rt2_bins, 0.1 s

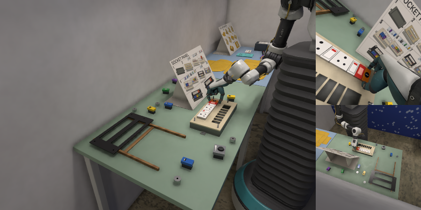R 284 -376 53, 1 1 -100, 27 -96 -1, 27, tips 13 18 124, 14 74 125, 7 45 62, -10 42 56, -22 42 51. Base. Camera 1172 197 599, -56 -67 -48, -75 66 -4

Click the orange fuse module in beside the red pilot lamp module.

0 128 128 128 128 128 128 170 128 126 128 128 130 128 128 128 128 128 128 128 128 128 128 128 128 128
